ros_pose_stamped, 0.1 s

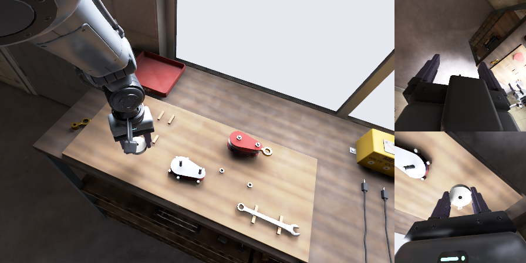R 241 -529 98, 0 0 -100, -32 95 0, 48. L 527 -7 349, 0 0 -100, 0 -100 0, 94. Camera -86 -631 632, 57 -10 -82, -5 -99 9
right_pose: {position: {x: 0.2409, y: -0.5293, z: 0.0976}, orientation: {x: 0.164, y: -0.986, z: 0.001, w: 0.001}}
right_gripper: {position: 0.0483}
left_pose: {position: {x: 0.5270, y: -0.0069, z: 0.3494}, orientation: {x: 1.000, y: 0.000, z: 0.000, w: 0.000}}
left_gripper: {position: 0.0940}

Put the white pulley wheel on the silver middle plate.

right_pose: {position: {x: 0.2366, y: -0.5513, z: 0.1026}, orientation: {x: 0.121, y: -0.993, z: 0.001, w: 0.001}}
right_gripper: {position: 0.0405}
left_pose: {position: {x: 0.5270, y: -0.0070, z: 0.3494}, orientation: {x: 1.000, y: 0.000, z: 0.000, w: 0.000}}
